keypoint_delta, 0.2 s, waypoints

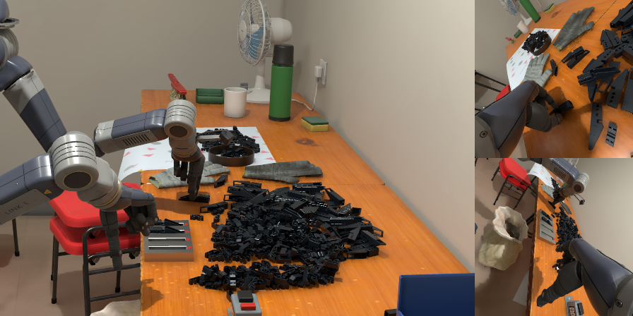R -159 533 1235, 25 97 6, 29 -14 95, 72, tips 15 -12 123, 16 105 124, 6 43 74, -9 40 67, -21 39 59. L -78 607 1740, 0 100 0, -14 -1 -99, 5, tips 15 -32 125, 15 -61 125, 6 -44 74, -10 -40 66, -21 -39 60. Base. Camera 1377, 1 28 96, 100 -4 0

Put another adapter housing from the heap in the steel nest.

R500500500499501495501500504t500500500i500500500m500500500r500500500l500500500 L500499500501500505499500495t500495499i500504499m500500498r500500498l500500497 B500500500
